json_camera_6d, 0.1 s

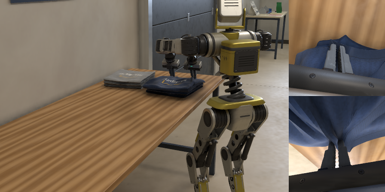R 337 -128 2503, 17 78 60, -91 -12 41, 8. L 196 -145 2566, 16 78 60, 91 12 -41, 7. Base. Camera 1457, -1 -96 -29
{"right": {"position": [0.337, -0.128, 2.503], "rotation": [-0.389, 0.610, -0.691, -0.906, -0.119, 0.405], "gripper": 0.008}, "left": {"position": [0.196, -0.145, 2.566], "rotation": [0.391, -0.608, 0.691, 0.906, 0.120, -0.406], "gripper": 0.007}, "base": [0.000, 0.000, 0.000]}

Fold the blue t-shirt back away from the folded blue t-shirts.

{"right": {"position": [0.337, -0.125, 2.504], "rotation": [-0.388, 0.608, -0.693, -0.907, -0.116, 0.406], "gripper": 0.009}, "left": {"position": [0.197, -0.141, 2.566], "rotation": [0.390, -0.606, 0.693, 0.905, 0.115, -0.409], "gripper": 0.008}, "base": [0.000, 0.000, 0.000]}
